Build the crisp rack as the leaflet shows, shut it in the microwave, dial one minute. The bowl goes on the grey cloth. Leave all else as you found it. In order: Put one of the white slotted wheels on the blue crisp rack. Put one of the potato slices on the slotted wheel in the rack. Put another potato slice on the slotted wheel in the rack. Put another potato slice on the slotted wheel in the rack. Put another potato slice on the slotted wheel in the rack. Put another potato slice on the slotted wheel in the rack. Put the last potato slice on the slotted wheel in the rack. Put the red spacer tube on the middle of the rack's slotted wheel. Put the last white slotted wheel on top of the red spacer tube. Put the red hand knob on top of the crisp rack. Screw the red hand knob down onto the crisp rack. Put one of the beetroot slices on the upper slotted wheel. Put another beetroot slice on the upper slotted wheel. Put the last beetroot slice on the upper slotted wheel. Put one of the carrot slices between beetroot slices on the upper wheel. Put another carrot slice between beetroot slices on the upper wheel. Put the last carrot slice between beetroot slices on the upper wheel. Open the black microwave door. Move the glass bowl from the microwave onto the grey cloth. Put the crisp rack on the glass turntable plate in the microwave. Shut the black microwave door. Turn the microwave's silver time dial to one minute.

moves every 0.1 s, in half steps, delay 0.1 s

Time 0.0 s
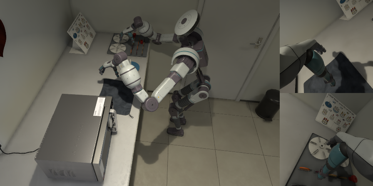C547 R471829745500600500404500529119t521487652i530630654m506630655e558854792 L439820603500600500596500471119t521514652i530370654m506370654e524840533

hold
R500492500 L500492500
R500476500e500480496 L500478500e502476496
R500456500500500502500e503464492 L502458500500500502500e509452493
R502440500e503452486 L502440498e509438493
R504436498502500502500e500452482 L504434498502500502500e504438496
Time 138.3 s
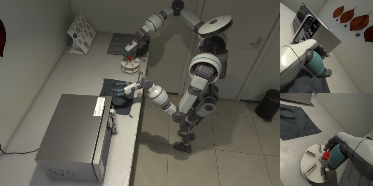C547 R482827671500600501409500458041t521527653i534588654m509588654e593741748 L456813554411526536538500593056t521480653i534404654m509404654e591885542

R499496498497444499500
R499500498497444499500
R498500501497440499500e483570502
R498498501499432498500
R500500500499424498500
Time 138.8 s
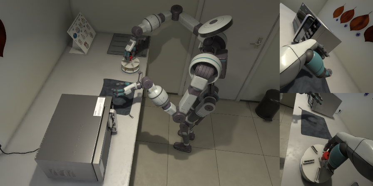C547 R482826671500600500442500419041t521527653i534588654m509588654e590757749 L456813554410526536538500593056t521480653i534404654m509404654e591885542

R499500498499414498500e447556460
R499500498499404498500
R498496496499396498500e420528420
R501500497501390497500
R501496497502388499500e414502396
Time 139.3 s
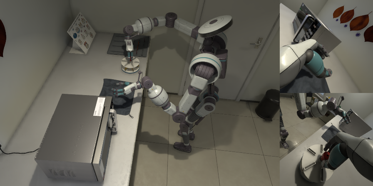C547 R482826671499600499511500401041t521527653i534588654m509588654e578767739 L456813554410526536538500593056t521480653i534404654m509404654e591885542

R501498497504388498500
R501496497504398498500e432488400
R501498497505418497500
R500496500505446497500
R500498500504474498500
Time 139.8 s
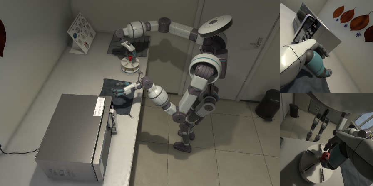C547 R482826671499600499587500451041t522527653i534588654m509588654e560767714 L456813554410526536538500593056t521480653i534404654m509404654e591885542

R500498500
hold
hold
Rt500504500i500498500m500498500
Rt500506500i500496500m500496500
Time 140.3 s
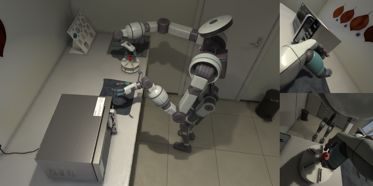C547 R482825671500600500590500457041t522527653i534588654m509588654e559767713 L456813554410526536538500593056t521480653i534404654m509404654e591885542

Rt500501500i500496500
R500502500500502500500i500496500m500496500
R502502499500506500500i500496500m500496500
R502502499500514500500i500496500m500496500
R500500500500532500500i500496500m500496500e513500525
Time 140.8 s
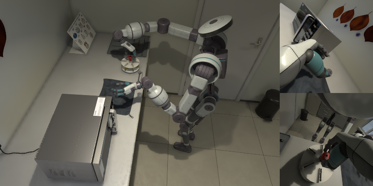C547 R482826671500600500589500454034t522527654i534582654m509582654e560767714 L456813554411526536538500593056t521480653i534404654m509404654e591885542

R500502500500554500500i500496500m500496500
R499502503500580500500i500501500m500496500e543504568
R500502504498598501500i500501500m500496500
R500500504496608502500t501506499i499498500m501500500e576498602
R501500502496612502500t501510498i499495499m500497498
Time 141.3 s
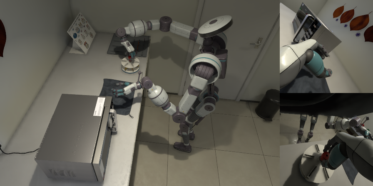C547 R482826670500600502545502411032t521527653i534581655m509579655e571768731 L456813554411526537538500593056t521480653i534404654m509404654e591885542

R499498503496610502500t501515497i499493498m500495497e588480594
R501500502496606502500m499493497
R501498502497596504500e574454563
R503498501496584505500
R503496501497576504500t502512498e546432528
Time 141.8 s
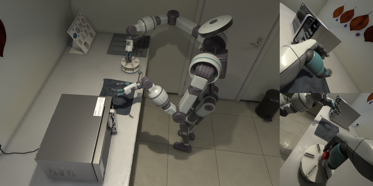C547 R481827671501600502456502410029t520530653i534580654m509580654e588758748 L456813554411526536538500593056t521480653i534404654m509404654e591885542

R501498502497568504500
R503498501499562503500
R503498501499558503500e511418487
R502498499501556502500
R500498500501556502500e500436478
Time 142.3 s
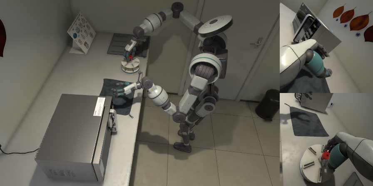C547 R481827671501600500414500449029t521530653i534580654m508580654e593739747 L456813554410526536538500593056t521480653i534404654m509404654e591885542

R502498499501556502500e497480490
R502498499501558502500e495518503
R501498502501562502500e488532502
R499498503501570502500
R498498501503580501500
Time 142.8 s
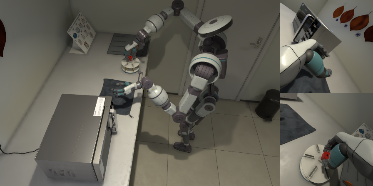C547 R482827671500600499400500499029t521530653i534580654m508580654e590740745 L456813554410526536538500593056t521480653i534404654m509404654e591885542

R499498498502590499500e449480446
R499498498502602499500
R500498500503608501500e427484417
R500500500504610500500
R501498497504598498500e434500417
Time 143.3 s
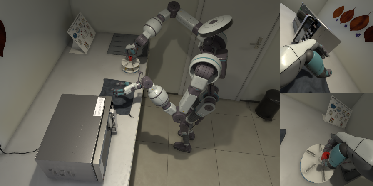C547 R482826672499600498434501575029t521530653i534579654m508579654e575737729 L456813554410526536538500593056t521480653i534404654m509404654e591885542

R501498497504576498500
R501498497504546498500
R500498500504522498500
R500498500
Rt502511498m500494498
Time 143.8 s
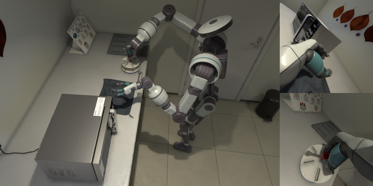C547 R482826671499600500477500597029t521530653i534579654m508579654e568739720 L456813554410526536538500593056t521480653i534404654m509404654e591885542

Rt501508498i499495499m500496498
Rt500504499i500498499m500498499
R500500500500498500500t499500500i500500499m500499500
R500500500500496500500t500499500i500501500m500501500
R500498500500494500500
R500500500500482500500t500499500i500501501m500501500
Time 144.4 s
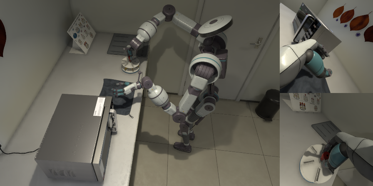C547 R482826671500600500475500597032t521528653i534581654m508580655e569739720 L456813554410526536538500593056t521480653i534404654m509404654e591885542

R500500500500462500500t500499500i500502500m500502500e522488525
R500500500500434500500t500496500i500506500m500506500
R500498500500408500500i500507500m500509500e557490569
R501502502498394501500t500498500
R501502502498388501500t500501500m501503500e575512587
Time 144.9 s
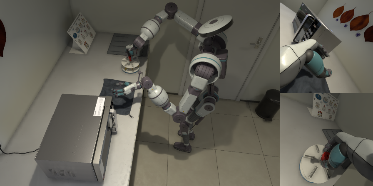C547 R481827671501600501429500570042t521525653i534587655m508588655e579737733 L456813554411526536538500593056t521480653i534404654m509404654e591885541

R501496502496394502500t500502500
R500498500496406502500e559506557
R501502497496416500500m500499500e544504540
R499498498496426500500
R500496500496434500500e524518524
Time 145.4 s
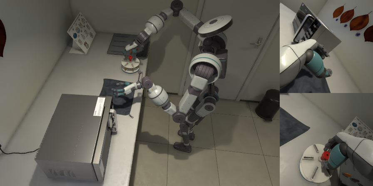C547 R482826671501600501400501492042t521527653i534589655m509589654e592739746 L456813554411526536538500593056t521480653i534404654m509404654e591885542

R499500503496440502500
R498498501496442502500
R500504500497440499500e501584524
R500500500499438498500e496612522
R500500500499438498500e489624513
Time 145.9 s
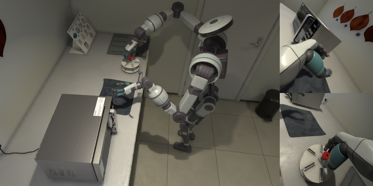C547 R482826671500600501419500441041t521527653i534589655m509589654e593754751 L456813554411526536538500593056t521480653i534404654m509404654e591885542

R498500501497436499500
R501500502497428499500
R502498499499422498500
R501500497501412497500
R499502498501402497500
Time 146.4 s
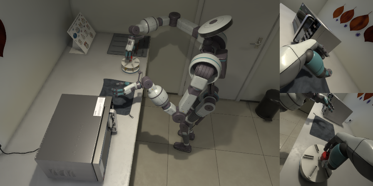C547 R482825671499600500462500407041t521527653i534589655m509589654e588770748 L456813554410526536538500593056t521480653i534404654m509404654e591885542

R498502496501394497500e416516413
R500500496501390497500
R501498497503388496500e414488392
R503500496503388496500
R501496497503402496500e437466407
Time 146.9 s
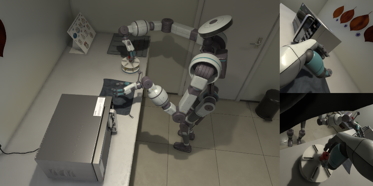C547 R482826671498600499560500420041t521527653i534589655m509589654e565774723 L456813554410526536538500593056t521480653i534404654m509404654e591885542

R501498497505422497500e456450428
R501496502505452497500e474454455
R502496499504478498500
R501500502
hold
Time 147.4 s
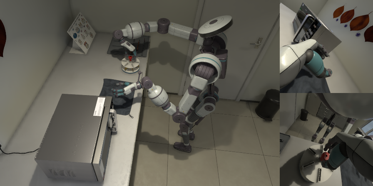C547 R482825671500600499591500458041t521527653i534589655m509589654e559767713 L456813554410526536538500593056t521480653i534404654m509404654e591885542

hold
hold
Rt500502500i500498500m500498500
Rt500505500i500495500m500495500
R500500500500502500500i500495500m500495500
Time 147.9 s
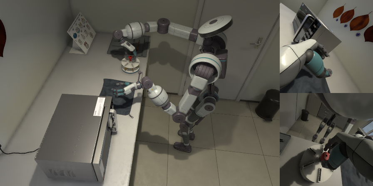C547 R482825671500600500591500458040t521528653i534588655m509588654e559767713 L456813554410526536538500593056t521480653i534404654m509404654e591885542

Rt501500500i500495500m500495500
R500502500500506500500t500499500i500494500m500495500
R502502499500514500500i500495500m500495500
R500502500500534500500t500502500i499499500m500499500
R498502501500554500500t501508499i499499499m500499499e527504542
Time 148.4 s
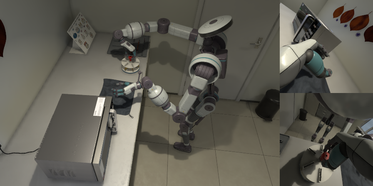C547 R482825670500600500587500451033t521527653i534580655m509581655e560768715 L456813554411526536538500593056t521480653i534404654m509404654e591885542

R499502503498578501500t502513497i499497498m500497498
R499500503498598501500t502514497i499494498m500495498e562502592
R501500502498610501500
R503498501496610502500i499492499m499494498e585492602
R503498501497608504500
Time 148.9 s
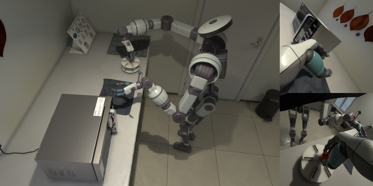C547 R482826671501600502526502403029t521531653i534581654m509581654e575768736 L456813554411526537538500593056t521480653i534404654m509404654e591885542

R500498500497604504500t502512498i499493499e583470581
R500500500496594502500
R500500500497582504500e557450544
R500500500497576504500
R500500500497570504500e535428515
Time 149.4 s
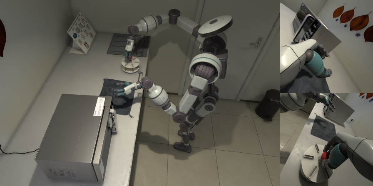C547 R482826671501600501446502416029t520531653i534580655m508580654e590756749 L456813554411526536538500593056t521480653i534404654m509404654e591885542

R500500500499564503500
R500500500499558503500
R500500500499558503500
R500500500501558502500
R500500500503558501500e498480492
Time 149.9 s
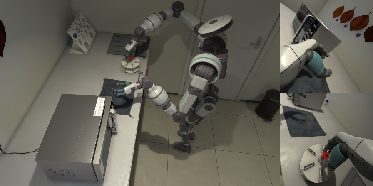C547 R482826671500600499409500458029t520531653i534580655m508580654e593739747 L456813554410526536538500593056t521480653i534404654m509404654e591885542

R500500500503558501500e491508496
R500500500501562502500
R500500500501572502500
R500500500503582501500e460478458
R500502500502592499500
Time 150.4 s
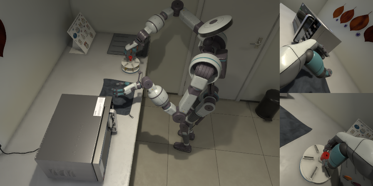C547 R482826671500600499401500514028t521531653i534580655m508580654e588738743 L456813554410526536538500593056t521480653i534404654m509404654e591885542

R500500500502602499500e433478424
R500500500504610498500
R500500500504610500500e423492405
R500500500504596498500
R500500500504574498500m500496499
